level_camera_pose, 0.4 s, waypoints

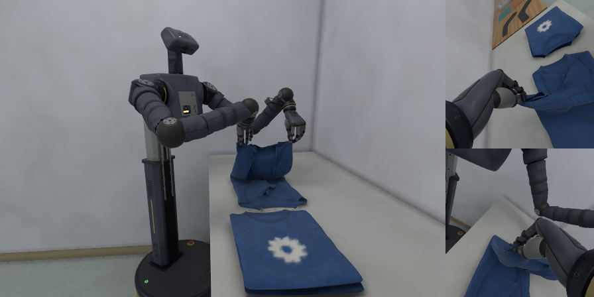R 78 216 1029, -1 97 26, -3 -26 97, 0, tips 15 39 125, 21 50 126, 6 51 126, -13 47 122, -28 49 109. L 309 215 1047, -2 100 6, -27 -6 96, 0, tips 15 -43 125, 22 -54 126, 2 -49 125, -12 -46 122, -28 -49 109. Base. Camera 447, 0 23 97, 100 2 0
R520554507499597526497474597000t500500500i500500500m500500500r500500500l500500500 L577554512498600506473494596000t500500500i500500500m500500500r500500500l500500500 B500500500

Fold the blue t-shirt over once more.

R520568493499597526497474597000t506541478i498479490m499487493 L578568497497599510474489596000t505460478i497523488m504511494
